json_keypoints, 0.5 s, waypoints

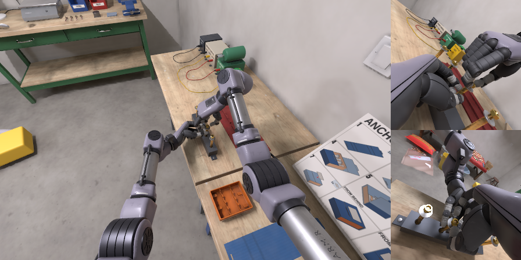R 662 -189 899, 0 0 -100, 12 99 0, 12, tips 15 28 108, 23 65 109, 5 44 74, -11 40 66, -27 38 60. L 662 -183 871, -24 -96 -16, -97 25 0, 4, tips 15 -37 124, 21 -57 125, 5 -56 125, -12 -43 56, -28 -41 51. Base. Head -16 52. Camera 233 -20 1457, 60 -17 -78, -27 -96 0
{"right": {"points": [661.9, -189.6, 1019.0, 660.2, -204.8, 898.9, 663.9, -173.3, 899.1], "thumb": [15.5, 27.6, 107.8], "index": [22.5, 64.9, 109.4], "middle": [5.0, 43.8, 73.8], "ring": [-11.3, 39.9, 65.9], "little": [-27.1, 37.7, 59.5]}, "left": {"points": [691.0, -68.5, 890.0, 650.0, -180.4, 870.9, 673.6, -186.4, 870.9], "thumb": [14.9, -37.1, 124.4], "index": [21.3, -56.7, 124.8], "middle": [5.0, -56.3, 124.8], "ring": [-11.8, -43.3, 56.0], "little": [-27.8, -40.5, 50.7]}, "base": [0.0, 0.0, 0.000], "head": [-0.273, 0.902]}

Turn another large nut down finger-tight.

{"right": {"points": [662.1, -189.9, 1019.0, 660.7, -201.4, 899.0, 663.6, -177.5, 899.1], "thumb": [15.5, 32.6, 107.9], "index": [22.3, 57.7, 109.4], "middle": [5.0, 43.8, 73.9], "ring": [-11.3, 39.9, 66.0], "little": [-27.1, 37.7, 59.6]}, "left": {"points": [690.7, -69.0, 889.7, 651.7, -181.3, 870.7, 671.1, -186.3, 870.7], "thumb": [17.7, -53.7, 118.3], "index": [21.2, -50.0, 122.4], "middle": [5.0, -44.8, 119.4], "ring": [-11.7, -42.9, 56.0], "little": [-27.6, -40.6, 50.6]}}
